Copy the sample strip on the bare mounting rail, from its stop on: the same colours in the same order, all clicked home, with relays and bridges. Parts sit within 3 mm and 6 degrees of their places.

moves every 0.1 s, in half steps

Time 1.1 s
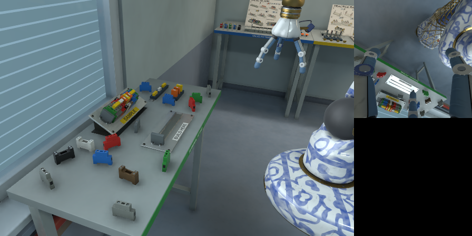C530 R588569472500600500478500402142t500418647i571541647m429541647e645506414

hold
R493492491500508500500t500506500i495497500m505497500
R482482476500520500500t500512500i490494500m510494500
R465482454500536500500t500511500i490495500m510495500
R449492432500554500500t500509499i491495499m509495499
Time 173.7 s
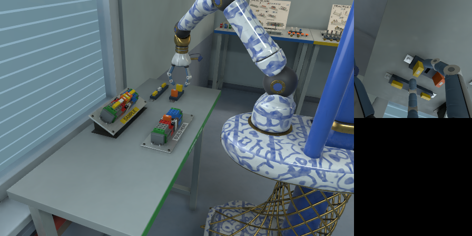C530 R506624555500600501468501405108t500382621i530517647m470516647e541522494

R500510500
hold
hold
Ri492496500m508496500
Ri491495501m510495501
Ri491495501m510495501
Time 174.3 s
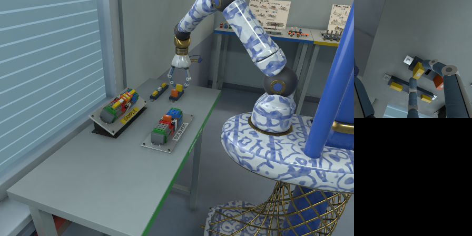C530 R506625555500600501468501405100t500382621i524514647m476514647e540522494

Ri490494499m511494499
Ri491495499m510495498
Ri488494498m514493496
Ri487496497m514495496
Ri485497496
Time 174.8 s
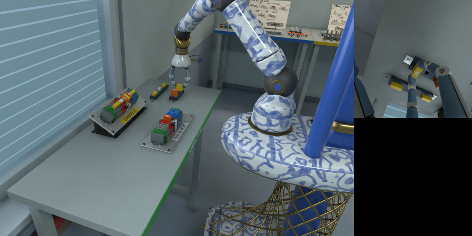C530 R505625555500600501468501405091t500382621i520508649m480508649e540522494

hold
hold
R498474498
R497446492
R497428474
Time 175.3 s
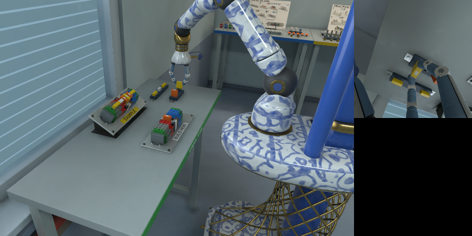C530 R505619554500600501468501405091t500382621i519508649m479507649e542519492

R493426451498502502500
R491452421e528462445
R489484398
R484498388
R484500386
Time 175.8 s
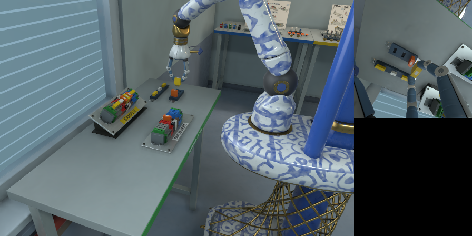C530 R503609532499600501467500406091t500382621i519508649m479507649e551509478

R486500386
R486500386
R486500388
R486500388
R486500388496500500500
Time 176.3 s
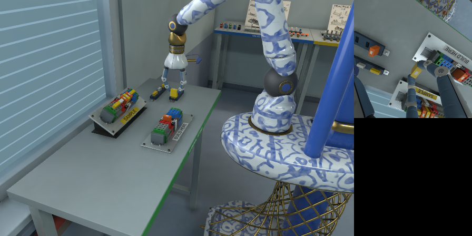C530 R500609500500600501467501406091t500382621i519508649m479507649e561504467

R486500386
R484500388
R485506394
R490524424
R496538459
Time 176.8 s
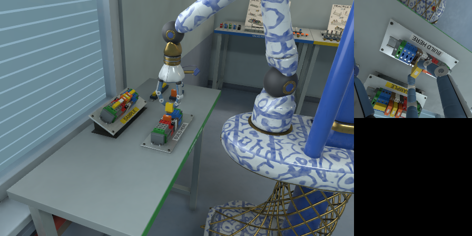C530 R497612472500600500467500406091t500382621i519508649m480507649e563504461

R498528486e483508486
hold
hold
R500498500
R500500498
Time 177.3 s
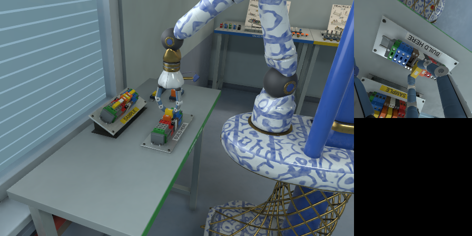C530 R497615470500600499467499406091t500382621i519508649m480507649e561505459

R498504496508498497500
R499508494515496492500
R498508496511496493500
R500506498
R502506500
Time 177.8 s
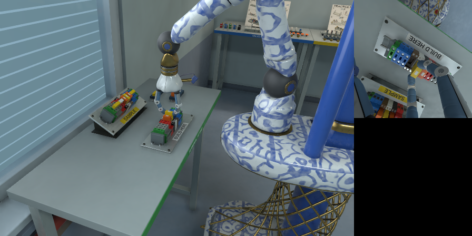C530 R496617469504600507470508405091t500382621i519508649m480507649e558506456

R500506500
hold
hold
R500494500
R500490500
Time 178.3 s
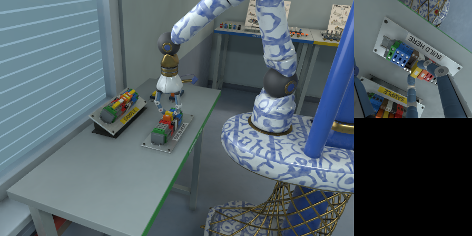C530 R496617469504600507470508405091t500382621i519508649m480507649e558506456

R500492502
hold
hold
hold
R500502498502498498500
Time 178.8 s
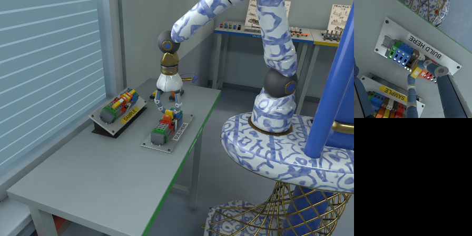C530 R496616469504600507470508405091t500382621i519508649m480507649e559506457

R498504498504496496500
R498504498
R500504500
R500504500
R500504500
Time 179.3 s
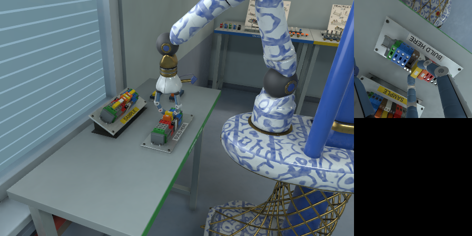C530 R496617469505599509471510405091t500382621i519508649m480507649e557506456

R500504500
hold
hold
R500506500
R500512500
R500514500
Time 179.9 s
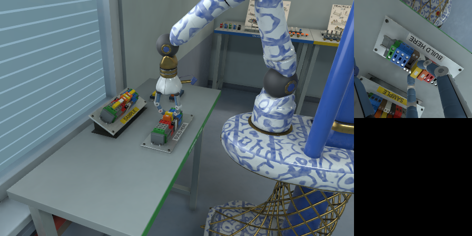C530 R496618469505599509471510405090t500382621i519507649m480506649e557507456

R500514500
R500514500
hold
R502502500
R502496502
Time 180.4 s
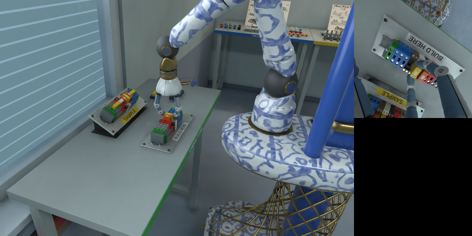C530 R496619469505600509471510405090t500382621i519507649m480505649e556507455

hold
R500498500
hold
hold
Ri507505500m493505500
Ri510506499m490506499
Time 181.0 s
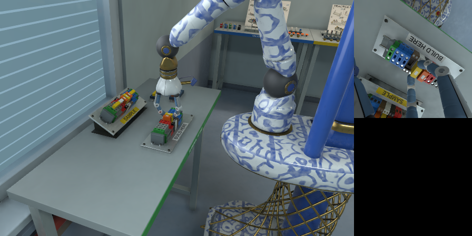C530 R496619469505599509471510405094t500382621i521509649m477508649e556507455

Ri508505498
R500500500i510506499m490507499
Ri504504499m497505499
Rm500504499
Ri499501499m502502499
Ri499501499m502501499
